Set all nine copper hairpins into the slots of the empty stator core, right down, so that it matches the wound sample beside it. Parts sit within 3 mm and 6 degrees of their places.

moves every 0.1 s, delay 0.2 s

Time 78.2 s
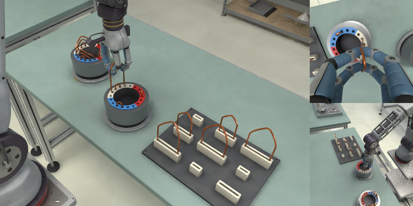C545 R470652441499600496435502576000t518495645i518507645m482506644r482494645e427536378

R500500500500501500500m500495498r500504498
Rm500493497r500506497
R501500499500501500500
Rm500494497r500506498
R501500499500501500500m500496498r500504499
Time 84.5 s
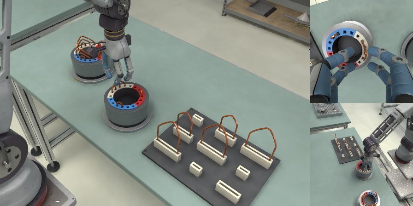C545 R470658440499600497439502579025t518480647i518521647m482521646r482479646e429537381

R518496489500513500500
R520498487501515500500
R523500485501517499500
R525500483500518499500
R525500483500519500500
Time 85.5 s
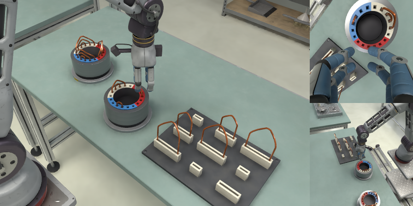C545 R491655427498600499488501599025t518480647i518521647m482521646r482479646e436537375

R526500484500518499500
R527501484500519499500
R526501484500519499500
R525501483500518499500
R523500483500517500500
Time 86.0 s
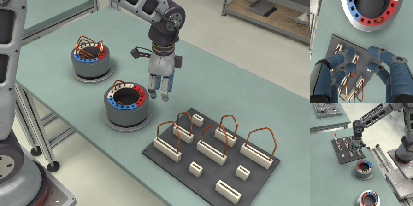C545 R506655417499600500527500596025t518480647i518521647m482521646r482479646e443539373

R521500484500516500500
R518499487500514499500
R515500489499512499500
R512502491499510499500
R510504493500507500500
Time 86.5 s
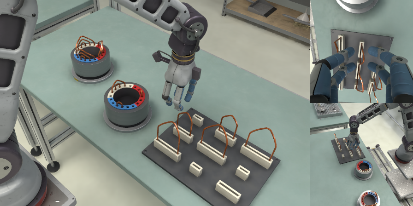C545 R518655409499600501555500583025t518480647i518521647m482521646r482479646e449541371

R507506495500505500500
R505509498
R502512500500501499500
R500516500
R499516500
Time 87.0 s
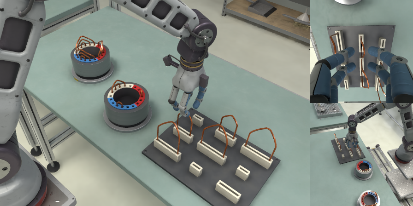C545 R523658405500600500565500576025t518480647i518521647m482521646r482479646e453542371

R499516500
R500515500
R500515500
R500514500
R499512500
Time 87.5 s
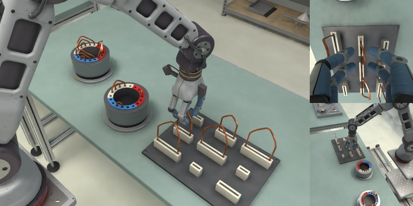C545 R523666405500600500565500576025t518480647i518521647m482521646r482479646e457545373

R500508500
R500505500
hold
hold
hold
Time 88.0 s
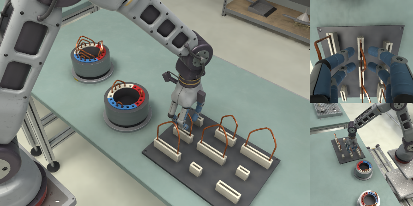C545 R523672405500600500565500576025t518480647i518521647m482521646r482479646e459546374

Rt500510499i500493499m500493499r500507499
hold
Rt500510499i500493499m500494499r500507499
Rt500510498i500493499m500494499r500506499
Rt500508498i500493499m500494499r500506499
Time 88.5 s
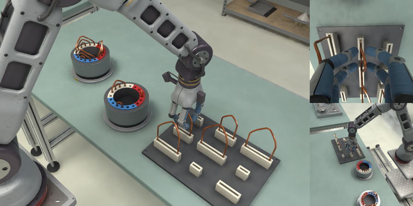C545 R523672405500600500565500576011t518488646i518516646m482515646r482485646e459547374

Ri500493499m500494499r500506499
Rt500504499i500493499m500494499r500507499
Rt500505498i500493498m500493498r500506498
Rt500503499
Rt500502499r500504499
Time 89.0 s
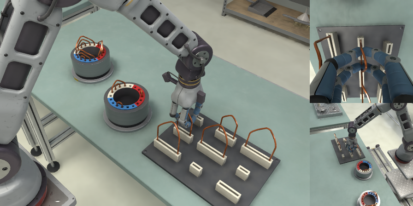C545 R523672405500600500565500576000t518495645i518508645m482508644r482493644e459547374

Rm500494498r500505499
Rm500493498r500507498
Ri500495498r500507497
R500498501t501504498i500496498m500495498r500504498
R500496501t501503498m500497498r500503498
R500493500t500504498r500502498
R500490500t500505497i500495497
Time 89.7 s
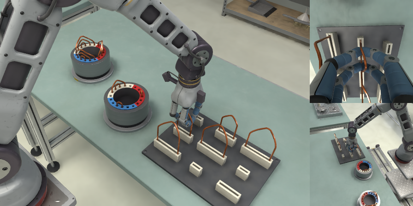C545 R523671406500600500565500576000t518496645i518506644m482505645r482496644e459546374

R500486500i500494497m500496498r500504498
R500484500t500503499i500495498m500495497r500505498
R499481499t500502500i500496499m500494497
R500481499i500497499m500495498r500504499
R500481500t500502499m500496499r500503499
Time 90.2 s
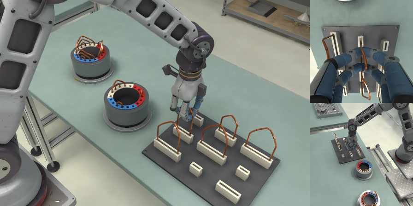C545 R523664406501600500565500576000t518496645i518506644m482505644r482496644e456544373

R500481500m500497499
R498480500500501501500
R497481501
R496481504500502500500
R494482506500504500500i500496498m500496498r500503498
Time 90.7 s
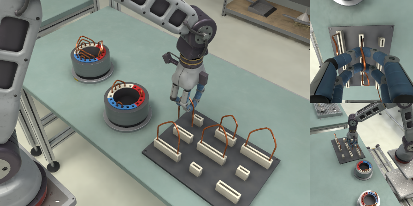C545 R523654405500600500566500575000t518495645i518506645m482504644r482496644e451541370

R492484507500505500500
R490488509500506500500m500497499
R487492511500508500500m500497499r500503499
R484495513500509500500r500504499
R482498515500509500500m500496498
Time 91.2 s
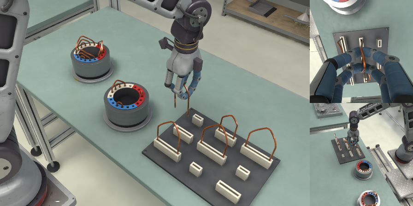C545 R518646409500600500572500569000t518495645i518506644m482504644r482496643e445539369

R481500516500510500500i500496499m500495497r500505498
R481500515500510500500m500496498r500503498
R481500514500510501500m500497499r500503499
R482500514500510501500r500503499
R482501514500510500500i500496498
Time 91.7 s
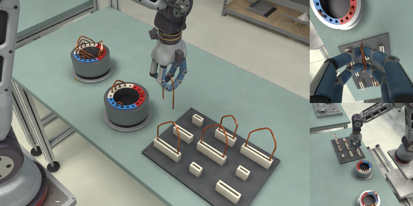C545 R508645417501600500583500555000t518495645i518506645m482506644r482494644e440537371

R482500514501510500500
R482500515501510500500
R483500515500510500500m500495497r500504497
R483500515500510500500m500494497r500505497
R483499513500510500500m500494497r500506497
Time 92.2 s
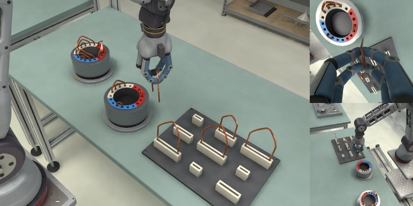C545 R499645425500600500592500538000t518495645i518506645m482505644r482496644e435536372

R484499512500509501500i500496498m500494497r500506497
R486499511500508501500m500495498r500505498
R488499511501507500500m500497499r500503499
R490501509501506500500m500498499r500502499
R492503507500504500500
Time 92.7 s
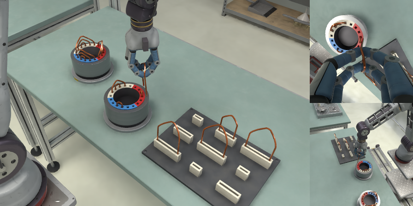C545 R491645431500600499597500523000t518495645i518506644m482504644r482496644e432536373

R494505504500503500500m500497499r500503499
R497506502m500496498r500504499
R499507501r500504498
R499507500r500504498
R500506499
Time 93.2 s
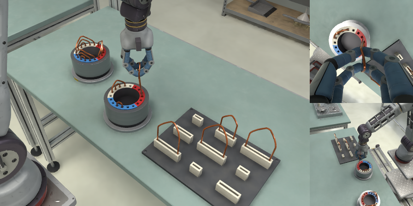C545 R487647434500600500599500516000t518495645i518506644m482504644r482496644e431536374

R500506500m500497499r500503499
R500505500
R500504500
Ri500497499m500497499r500503499
hold
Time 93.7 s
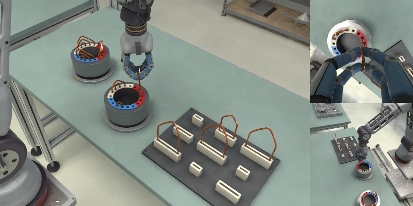C545 R487650434500600500599500516000t518495645i518506644m482505644r482495644e432536376

hold
hold
Rm500496498r500504498
Ri500496498m500495497r500504497
Rm500494497r500505497
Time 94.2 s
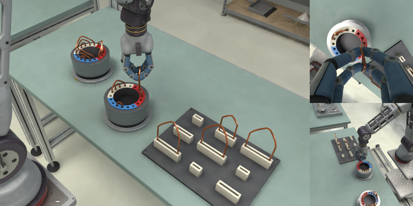C545 R487650434500600500599500516000t518495645i518506644m482505644r482496644e433536376

R500501500m500494497r500505497
R499501499t500503499m500495498
R499502499m500496498r500504498
Rm500497499r500503499
R499502499m500498499
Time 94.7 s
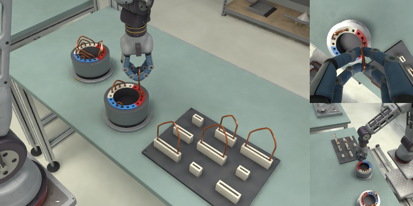C545 R487651434500600500599500516000t518495645i518506644m482504644r482495643e433536376

Rm500497499
R499501500m500496498r500504499
R500501500r500505499
R500502500r500505498
R500502500i500496499
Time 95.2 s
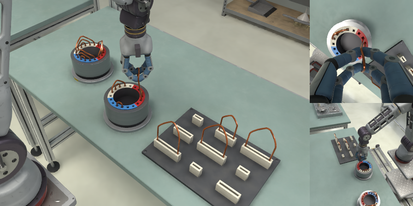C545 R486652434500600500599500516000t518495645i518506644m482504644r482496644e433536376

R500502500m500496499r500503498
R500503500m500497499
R500504500r500502499
R500504500
R500504501
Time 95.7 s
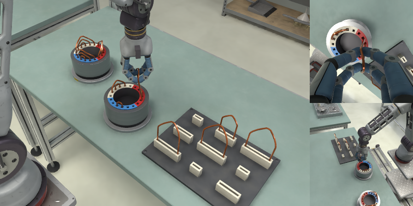C545 R486653434500600500599500516000t518495645i518506645m482505644r482495644e433537376

R500504501m500497498r500504497
Rm500496498r500506497
Ri500495497m500497498r500505497
Ri500496498m500497499r500503499
Ri500496498m500497499
Rm500497499r500503499
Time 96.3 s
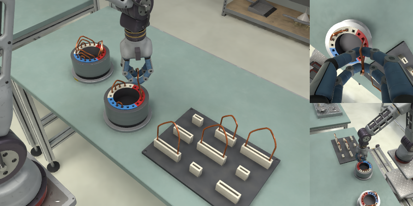C545 R486654434500600500599500516000t518495645i518506644m482505644r482495644e434537377

Rt500499500i500500501m500500501r500500501
Rr500500501
Ri500500501
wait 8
R501499500
R501498499
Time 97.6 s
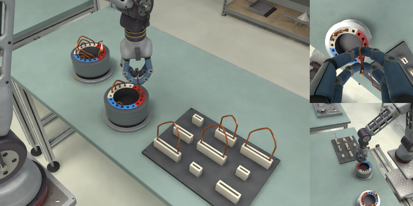C545 R486654434500600500599500516000t518494646i518507646m482507646r482493646e434537377

R500497499
R499496500
R500495500
R500495500
R500495500
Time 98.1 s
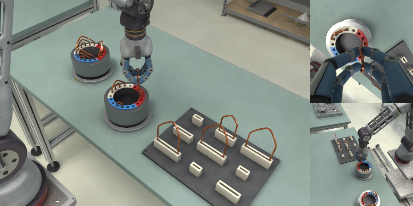C545 R486653434500600500599500516000t518493646i518507646m482507646r482493646e433537376

hold
R500498500
hold
hold
hold
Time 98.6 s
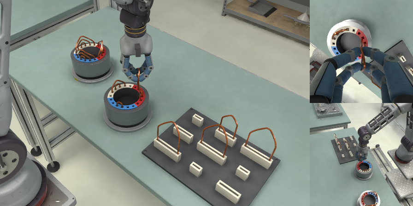C545 R486651434500600500599500516000t518493646i518507646m482507646r482493646e433536376

hold
hold
hold
hold
hold
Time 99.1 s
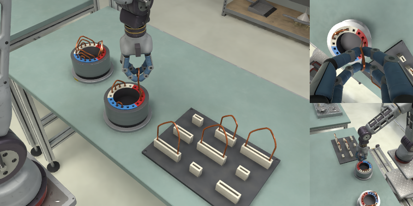C545 R486651434500600500599500516000t518493646i518507646m482507646r482493646e432536376

R500501501
hold
R500501501
R500500501
hold
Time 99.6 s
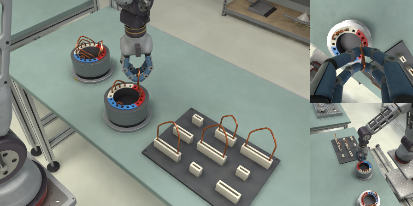C545 R486651434500600500599500516000t518493646i518507646m482507646r482493646e433536376

hold
hold
R500501500
hold
R500502500
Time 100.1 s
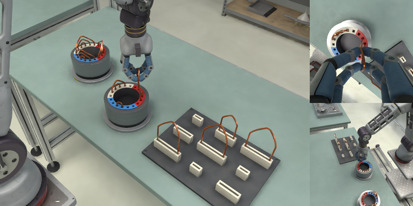C545 R486651434500600500599500516000t518493646i518507646m482507646r482493646e433536376

R500502500
R501503500
R500503500
R500503501
R500503501
